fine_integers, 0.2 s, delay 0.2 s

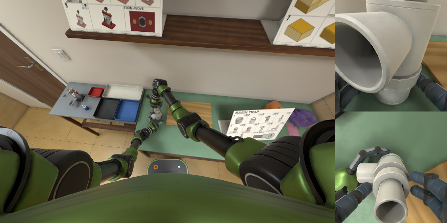R 543 77 945, 1 0 -100, 84 -55 1, 54, tips 0 -36 145, 12 35 146, -12 35 146. L 538 80 826, 94 -26 -24, -26 -96 0, 53, tips 0 37 145, 12 -36 146, -12 -32 146. Base. Camera 98 0 1764, 46 -1 -89, -2 -100 0
54287,7721,94452,27587,14906,111,5421,0,-3609,14495,1151,3508,14638,-1151,3537,14642,53797,7986,82648,23288,-3126,18286,5303,0,3657,14501,1152,-3558,14638,-1151,-3155,14616,0,0,0

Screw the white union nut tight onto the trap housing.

54131,7856,94586,25508,18344,-83,5446,0,-3602,14499,1151,3562,14644,-1152,3485,14645,53789,7995,82663,23280,-3123,18287,3805,0,1105,13826,1151,-1472,14175,-1152,-1217,14106,-3,15,4
